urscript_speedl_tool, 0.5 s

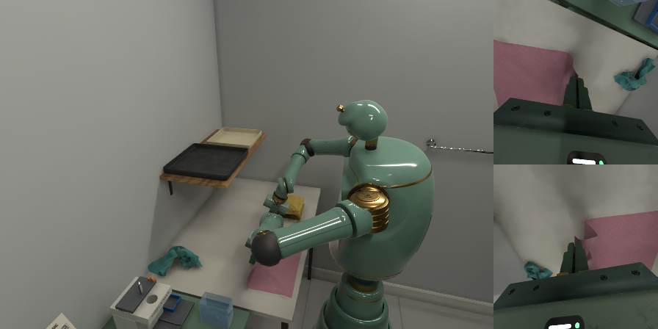R 79 877 1217, -35 93 11, 90 37 -25, 2. L -4 878 939, -35 93 11, -89 -37 25, 2. Base. Camera 1010, -1 43 90, 100 3 0

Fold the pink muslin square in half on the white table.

speedl(in_tool([-0.001, 0.061, 0.029, 0.11, 0.01, 0.00]), a=5) # right
rq_move(243) # right
speedl(in_tool([0.000, -0.061, 0.029, -0.10, 0.00, 0.00]), a=5) # left
rq_move(247) # left
set_base([0.000, 0.000, 0.000])
